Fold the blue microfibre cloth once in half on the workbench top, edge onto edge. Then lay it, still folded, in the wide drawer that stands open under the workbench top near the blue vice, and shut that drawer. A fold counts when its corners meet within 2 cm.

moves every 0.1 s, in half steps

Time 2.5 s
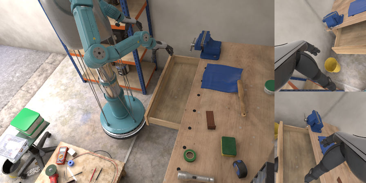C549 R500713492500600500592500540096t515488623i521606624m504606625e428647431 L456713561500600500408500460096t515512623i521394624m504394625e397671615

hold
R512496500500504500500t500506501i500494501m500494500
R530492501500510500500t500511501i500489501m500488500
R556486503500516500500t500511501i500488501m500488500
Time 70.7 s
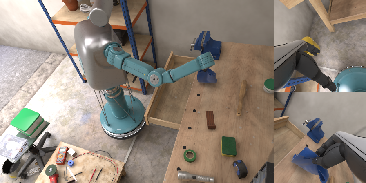C549 R560725470506599514537485592002t515532625i521548625m504549626e492715453 L449827558475596489412472462096t515512623i521394624m504394625e396779613

R500460500e498450510 L500458500500500502500e497454495
R502460500e498448510 L500458500e496454497
R502460500e498448510 L500458500e496454497
R502458502e498448510 L498458500e496454497
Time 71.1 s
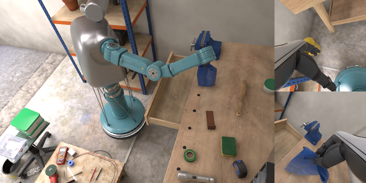C549 R560716470506599514537485592002t515532625i521548625m504549626e492704455 L448818558474596489412472462096t515512623i521394624m504394625e395769612

R500464502e497452508 L498464500e496454499
R500476500498500502500e497460508 L500474500e496458499
R502490500 L500488500e498476500
hold
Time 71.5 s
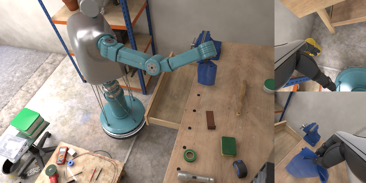C549 R560711470505599513537486592002t515532625i521548625m504549626e491695457 L448812557474596489412472462096t515512623i521394624m504394625e394761612

hold
hold
hold
hold
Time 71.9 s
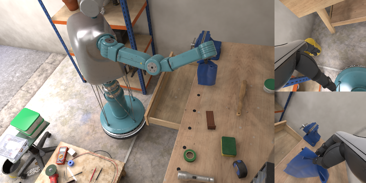C549 R561711470505599513537486592002t515532625i521548625m504549626e491696457 L448813557474596489412472462096t515512623i521394624m504394625e394761612

hold
hold
hold
hold
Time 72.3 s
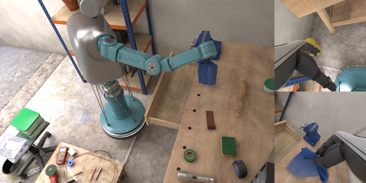C549 R561711470505599513537486592002t515532625i521548625m504549626e491696457 L448812557474596489412472462096t515512623i521394624m504394625e394761612

R500500500
hold
R497500504
R489498519502500500500
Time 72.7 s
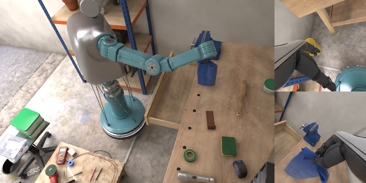C549 R560711471505599513537486592002t515532625i521548625m504549626e491696457 L448812557474596489412472462096t515512623i521394624m504394625e394761612

R478498537502500498500
R464498559502500498500e475550478
R451498579504500499500
R441500590
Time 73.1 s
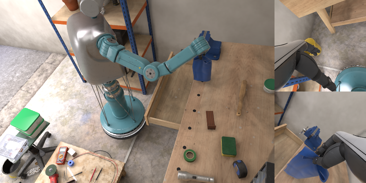C549 R554710482507599514537485592002t515532625i521548625m504549626e487706453 L448812557474596489412472462096t515512623i521394624m504394625e394761612

R441504592504500501500
R441508590504500501500
R442514588
R444522584
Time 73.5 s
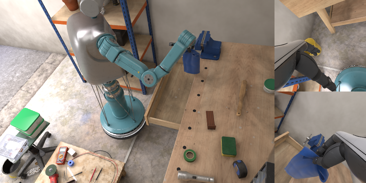C549 R541712501507599515537484591002t515532625i521548625m504549626e482716453 L448812557474596489412472462096t515512623i521394624m504394625e394761612

R447532581
R457554564
R468576548498498502500
R484592526495500503500
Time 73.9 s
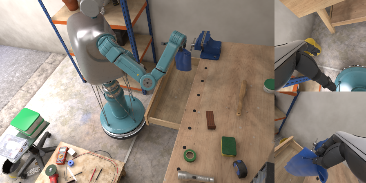C549 R532723515507599514537484591002t515532625i521548625m504549626e478725455 L448812557474596489412472462096t515512623i521394624m504394625e394761612

R494598511495500503500
R498600500496500501500
R497598493496500501500
R491588478496500501500
